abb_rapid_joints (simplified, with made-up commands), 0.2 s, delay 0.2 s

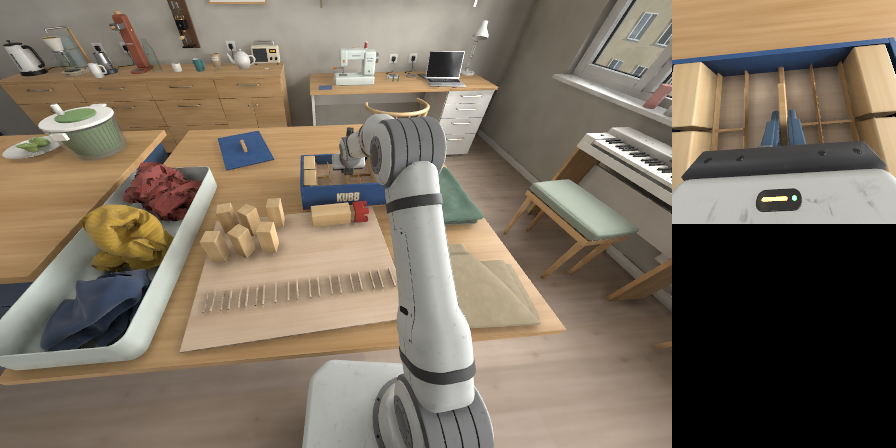R joints -12 42 81 -8 18 11, 815 157 938, 64 10 -77, 15 -99 0, 10. Torso joints 432. Base. Head 3 46. Camera 6 154 1465, 70 3 -72, 5 -100 0
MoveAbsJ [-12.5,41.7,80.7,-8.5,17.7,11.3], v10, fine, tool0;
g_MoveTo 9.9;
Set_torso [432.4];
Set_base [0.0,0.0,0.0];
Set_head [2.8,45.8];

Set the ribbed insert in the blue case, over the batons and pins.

MoveAbsJ [-12.5,43.3,81.6,-9.9,15.1,12.8], v40, fine, tool0;
g_MoveTo 0.0;
Set_base [-0.1,0.0,0.0];
Set_head [2.7,45.8];
